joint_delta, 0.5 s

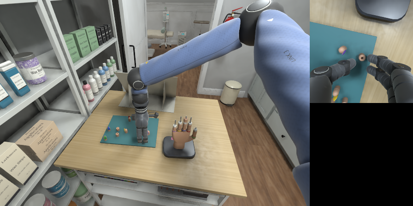R joints 108 12 -120 107 -60 12 2, 661 46 934, -7 0 -100, -100 -1 7, 26, tips 0 -25 177, 15 23 178, -15 24 178. Torso joints 740. Camera 144 -6 1569, 79 -2 -62, -3 -100 0

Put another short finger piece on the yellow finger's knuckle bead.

R483497494496505482499501t500500500i500500500m500500500
